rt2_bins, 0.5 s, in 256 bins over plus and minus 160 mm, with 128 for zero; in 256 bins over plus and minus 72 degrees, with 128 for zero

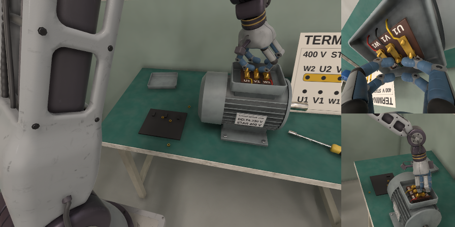R 851 -338 230, 16 -34 -93, 52 83 -21, 13, tips 19 -14 131, 18 15 130, -18 14 131, -18 -14 130. Base. Camera 275 -215 535, 70 23 -68, 25 -96 -7

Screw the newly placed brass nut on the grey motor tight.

0 128 128 128 128 128 128 241 128 128 128 128 127 128 128 122 128 128 133 129 128 128 128
